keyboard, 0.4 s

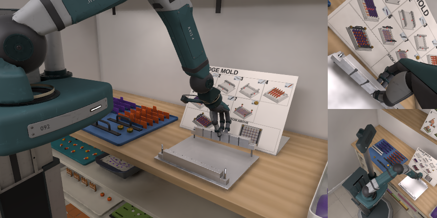R 212 390 871, 13 98 -12, 68 0 74, 14, tips 15 32 124, 24 61 125, 6 62 125. Base. Camera 1309, 0 33 95, 100 0 0

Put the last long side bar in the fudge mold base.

> d2 w2 x13
